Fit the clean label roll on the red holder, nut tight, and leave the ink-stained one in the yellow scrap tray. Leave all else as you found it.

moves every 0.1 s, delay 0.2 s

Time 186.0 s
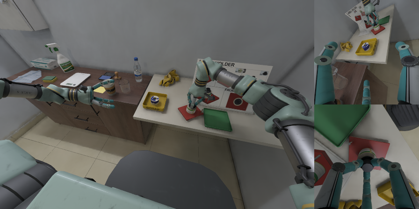C546 R557619366500600500401500516021t500482646i518510646m484510646e593561305 L438598360591530529531499405142t500582647i571459647m429459647e373532292

R500501497500572501500
R500500497500569500500t501514493i479489488m518490490
R500498497500551500500t500505498i492496497m506497497
R500496498500527500500t500499500i501500500m499500500
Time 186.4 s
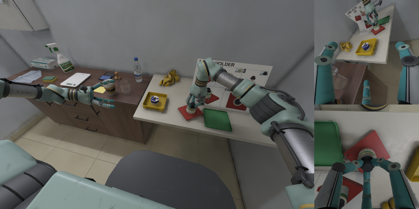C546 R557619366500600500440500580021t500482646i518510646m484510646e593565304 L438598360591530529531499405142t500582647i571459647m429459647e373532293

R500496498500490500500t500498500i502501500m498501500
R500497499500460500500t500497500i502501500m498501500
R500497499500438500500t500496500i503502500m497502500
R500497499500429500500t500489500i508505500m491505500
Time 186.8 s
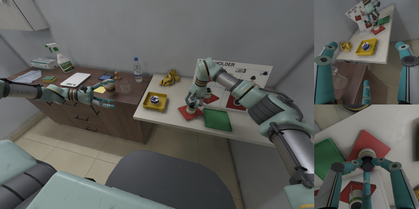C546 R557619365500600500447500585027t500480646i520511646m481511646e592565304 L438598360591530529531499405142t500582647i571459647m429459647e373532292

R500498499500426500500i507504500m491506500
R500498499500426500500m493504500
R500499499500426500500m498501500
R500499499500426500500
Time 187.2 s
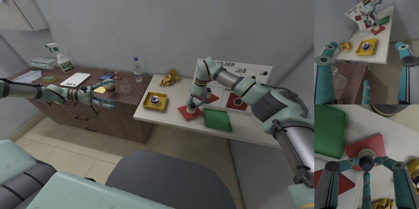C546 R557618366500600500403500523046t500469646i527515646m473516646e593560304 L438598360591530529531499405142t500582647i571459647m429459647e373532292

R500499498500425500500
R500498498500425501500e497493502
R501498498500425501500
R501499498500425501500
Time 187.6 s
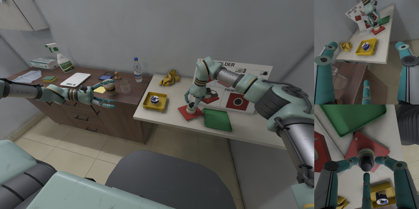C546 R557618366500600500417500445047t500469646i528516646m473516646e593556305 L438598360591530529531499405142t500582647i571459647m429459647e373532292

R501498499501425500500t500499500
R501499498501425500500
R501498499501425500500
R501498498500425500500
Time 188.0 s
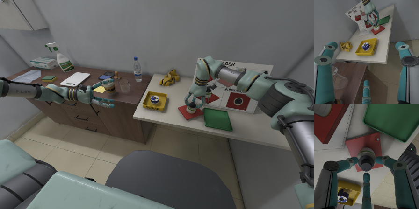C546 R557617365500600500484500401047t500468646i528516646m473516646e593553305 L438597360591530529531499405142t500582647i571459647m429459647e373531292

R501499499500425500500
R500499499500425500500
R500499498500426500500
R500499498500426500500
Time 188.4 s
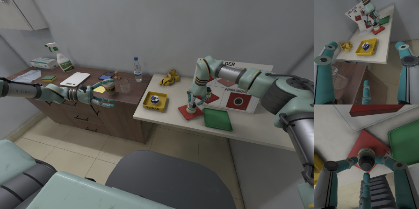C546 R557617366500600500561500421047t500468646i528516646m473516646e592550305 L438597360591530529531499405142t500582647i571459647m429459647e373531292

R501498498500425500500
R501499499501425500500
R501499498500425501500
R501499499500425501500
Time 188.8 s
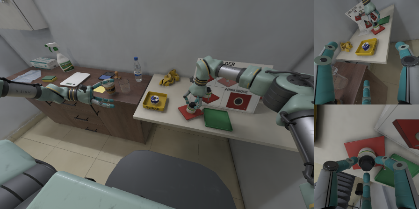C546 R557617365500600500599500490047t500468646i528516646m473516646e592547305 L438597360591530529531499405142t500582647i571459647m429459647e373531292

R501498498500425500500
R500499499500429500500t500503500i496498500m503498500
R500499498500448500500t500510500i490494500m510494500
R500499498500470500500t500510500i490494500
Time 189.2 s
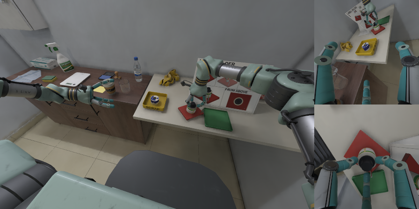C546 R557617366500600500576500565046t500468646i527516646m473516646e591545305 L438597360591530529531499405142t500582647i571459647m429459647e373531292

Rt500511500i490495500m510494500
Rt500502500i496498499m503498499
Rt500506497i489494494m511494494
Rt500513493i479488487m520489488
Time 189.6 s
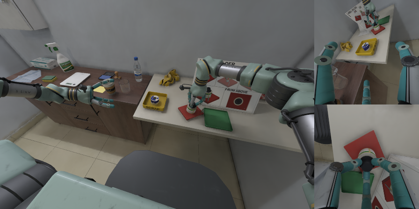C546 R557618365500600500556500583026t500479646i519511647m481510647e591545305 L438597360591530529531499405142t500582647i571459647m429459647e373531292

Rt500518490i475486483m525486484
Rt500517491m523487485
R501498498500512500500t500516492i476488485
R501499498500534500500
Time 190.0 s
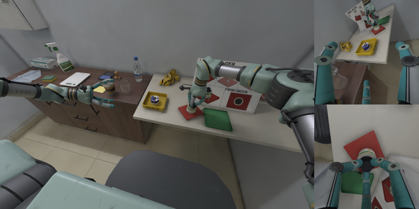C546 R557618365500600500556500583022t500481644i517509645m483509645e591545304 L438597360591530529531499405142t500582647i571459647m429459647e373531292

R501500498500555500500e499511502
R501500498500568500500
R501500498500573500500
R501500498500575500500
